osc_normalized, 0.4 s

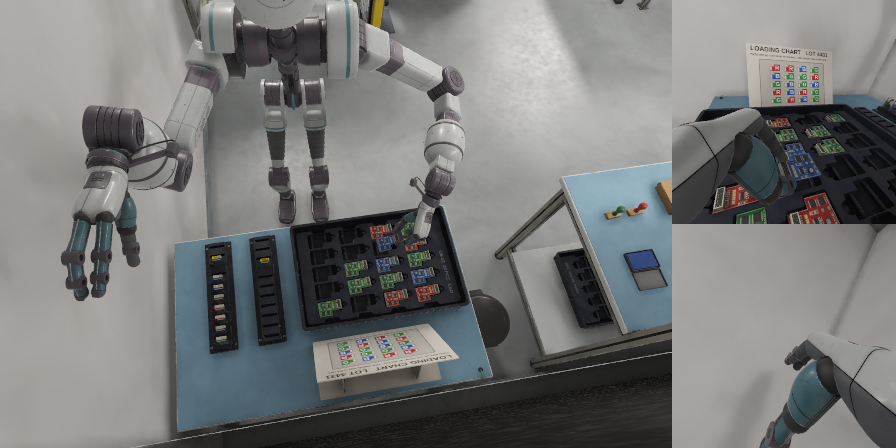R 930 -234 903, 81 0 -59, 59 -1 81, 119, tips 21 -14 152, 30 130 154, 6 130 154. L 576 383 99, 8 -59 -80, -99 -12 -1, 13, tips 22 -33 153, 23 -79 155, 9 -55 79. Base. Camera 1155 101 1582, -40 3 -92, 5 100 2

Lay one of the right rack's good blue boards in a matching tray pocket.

[0.000, 0.000, 0.000, 0.000, 0.000, 0.000, -1.00, 0.000, 0.000, 0.000, 0.000, 0.000, 0.000, 0.000, 0.000, 0.000, 0.018, -0.037, -0.162, -0.025, 0.019, -0.086, 1.00, 0.000, 0.000, 0.000, 0.000, 0.000, 0.000, 0.000, 0.000, 0.000, 0.000, 0.000, 0.000]
